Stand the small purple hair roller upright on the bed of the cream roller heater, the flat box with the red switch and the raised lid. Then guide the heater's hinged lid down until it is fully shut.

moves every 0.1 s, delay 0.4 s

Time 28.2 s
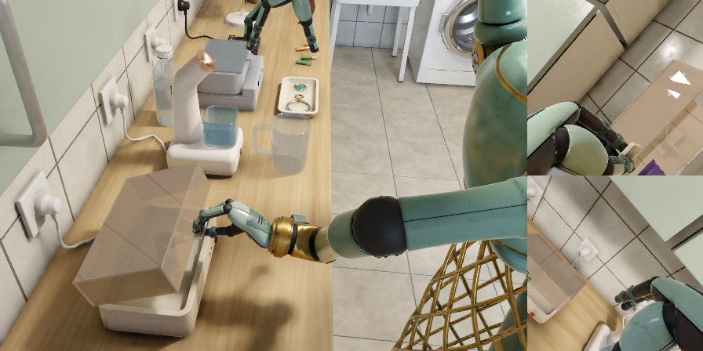C538 R510579432500600500400500510080t513490603i518589604m503590605e587534449 L479642394412547509547588496002t513470605i518455606m503455605e541601354

L504505500500500501500
L504504500500500502500
L504505500
L504505500
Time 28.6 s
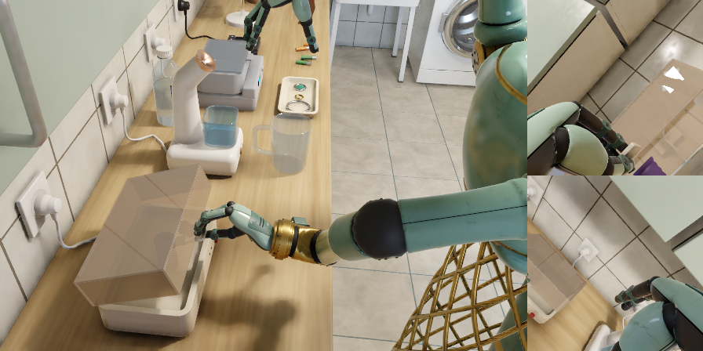C538 R510579432500600500400500510080t513490603i518589604m503590605e587534449 L480644394412547509546589496002t513470605i518455606m503455605e541603355

L504505500
L503504500
L503504500
L503505501
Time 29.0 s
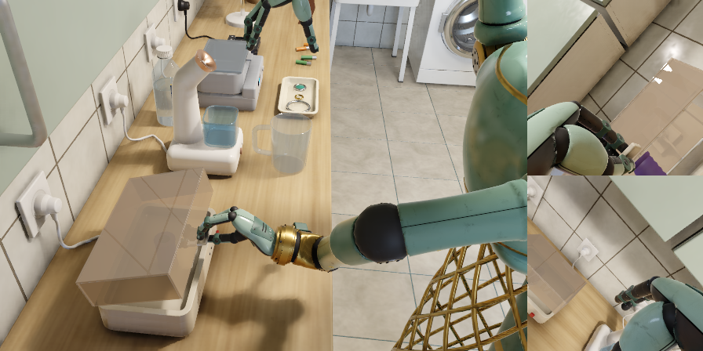C538 R510579432500600500400500510080t513490603i518589604m503590605e587534449 L481646394411545509545589496002t513470605i518456606m503455605e542605356

L503505501500500500500
L503504501
L502504501
L502504501500500500500
